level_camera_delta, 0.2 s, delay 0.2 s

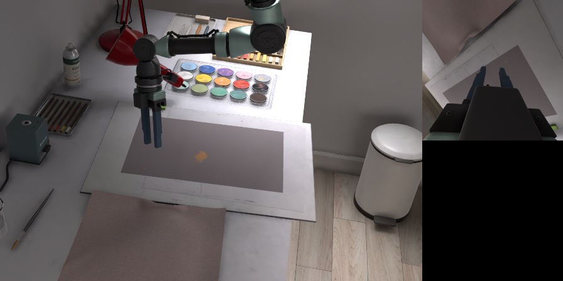R -80 939 1271, 10 95 -28, -68 27 68, 31. Camera 1044, 4 59 81, 100 -8 0

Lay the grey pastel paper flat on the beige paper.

R478502551511469508503
